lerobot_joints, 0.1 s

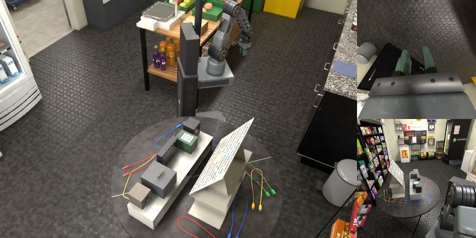R joints -30 9 134 0 36 15, 336 156 209, 1 0 -100, -26 97 0, 30. Torso joints 520. Base. Camera -575 -1768 1535, 13 69 -72, 98 -18 1
{"j1.pos": -29.7, "j2.pos": 9.5, "j3.pos": 134.1, "j4.pos": -0.4, "j5.pos": 36.2, "j6.pos": 14.8, "grip.pos": 32, "t1.pos": 519.6, "forward.pos": 0.0, "left.pos": 0.0, "turn_left.pos": 0.0}

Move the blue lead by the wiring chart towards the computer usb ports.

{"j1.pos": -29.6, "j2.pos": 9.5, "j3.pos": 134.1, "j4.pos": -0.4, "j5.pos": 36.2, "j6.pos": 14.7, "grip.pos": 32, "t1.pos": 519.6, "forward.pos": 32.8, "left.pos": -1.6, "turn_left.pos": -5.7}
